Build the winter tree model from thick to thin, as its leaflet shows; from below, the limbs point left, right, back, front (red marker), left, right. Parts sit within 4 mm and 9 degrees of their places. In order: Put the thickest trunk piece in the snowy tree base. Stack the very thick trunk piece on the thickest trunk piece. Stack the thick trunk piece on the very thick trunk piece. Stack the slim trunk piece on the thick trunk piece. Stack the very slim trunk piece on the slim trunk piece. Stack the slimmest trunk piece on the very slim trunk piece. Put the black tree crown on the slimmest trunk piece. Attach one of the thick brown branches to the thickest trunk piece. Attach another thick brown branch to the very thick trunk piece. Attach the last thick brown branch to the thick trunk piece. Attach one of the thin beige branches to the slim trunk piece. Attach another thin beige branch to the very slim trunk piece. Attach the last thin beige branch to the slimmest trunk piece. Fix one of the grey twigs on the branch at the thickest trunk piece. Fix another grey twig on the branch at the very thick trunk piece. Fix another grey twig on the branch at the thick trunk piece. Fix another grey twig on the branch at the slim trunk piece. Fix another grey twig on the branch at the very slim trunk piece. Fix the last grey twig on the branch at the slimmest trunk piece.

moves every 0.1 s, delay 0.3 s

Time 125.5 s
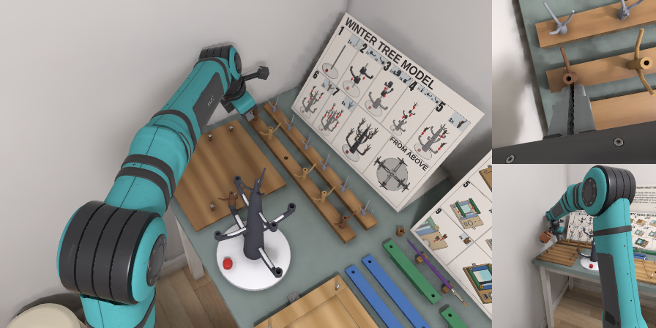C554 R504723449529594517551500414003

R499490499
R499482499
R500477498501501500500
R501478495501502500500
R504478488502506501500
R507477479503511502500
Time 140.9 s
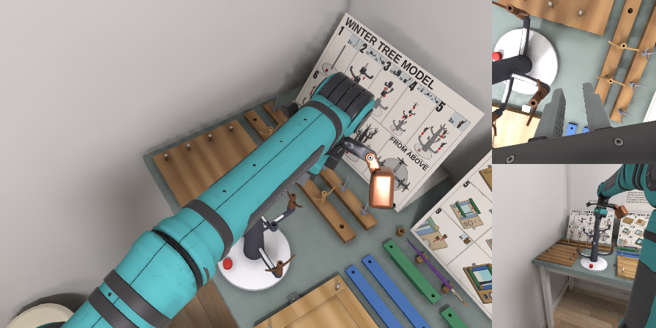C554 R531687376484598508550501587023

R513546544505482512500
R511537534503486509500
R509527524502490506500
R506515513
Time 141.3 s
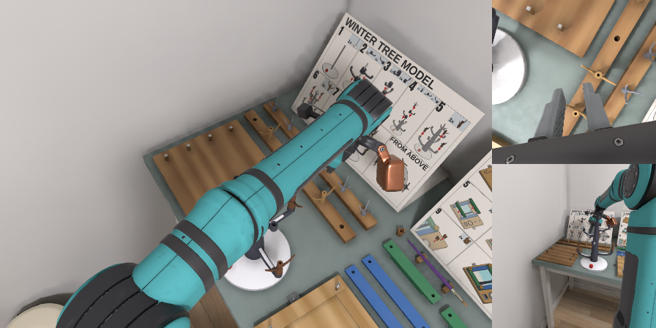C554 R537704393468594508528501596023

R502507506501498502500
R500501501
hold
hold
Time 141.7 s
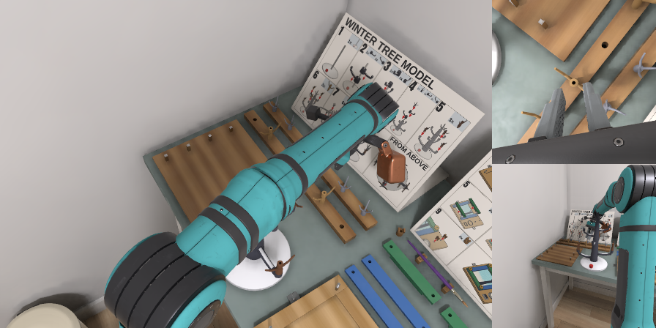C554 R540713401460592506517501599023

hold
R495506499
R491513499
R489519500
R490519500
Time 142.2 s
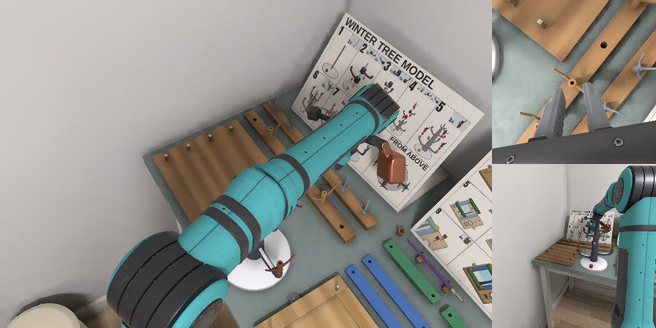C554 R540714401460591507517500599023

R493514500
hold
hold
R499499499500500499477
